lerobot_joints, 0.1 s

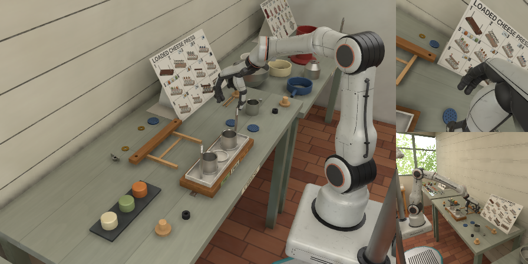R joints 38 5 109 14 39 -46, 557 -301 965, 1 2 -100, 95 -31 0, 76, tips 21 17 176, 33 115 178, 9 115 178, -14 57 94, -31 55 84. Torso joints 419. Camera 95 1032 1772, 34 -75 -56, -91 -41 0
{"j1.pos": 38.2, "j2.pos": 4.9, "j3.pos": 109.2, "j4.pos": 14.2, "j5.pos": 38.5, "j6.pos": -46.3, "grip.pos": 56, "thumb_x.pos": 20.9, "thumb_y.pos": 17.2, "thumb_z.pos": 176.4, "index_x.pos": 33.3, "index_y.pos": 115.0, "index_z.pos": 178.0, "middle_x.pos": 8.9, "middle_y.pos": 115.0, "middle_z.pos": 177.8, "ring_x.pos": -14.1, "ring_y.pos": 56.9, "ring_z.pos": 93.6, "little_x.pos": -30.6, "little_y.pos": 55.4, "little_z.pos": 84.4, "t1.pos": 418.6}

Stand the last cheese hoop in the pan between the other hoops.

{"j1.pos": 42.9, "j2.pos": 7.9, "j3.pos": 107.4, "j4.pos": 14.8, "j5.pos": 37.3, "j6.pos": -47.4, "grip.pos": 56, "thumb_x.pos": 20.9, "thumb_y.pos": 17.3, "thumb_z.pos": 176.4, "index_x.pos": 33.3, "index_y.pos": 114.9, "index_z.pos": 178.1, "middle_x.pos": 8.9, "middle_y.pos": 114.5, "middle_z.pos": 177.8, "ring_x.pos": -14.1, "ring_y.pos": 57.1, "ring_z.pos": 93.3, "little_x.pos": -30.0, "little_y.pos": 55.1, "little_z.pos": 84.3, "t1.pos": 418.7}
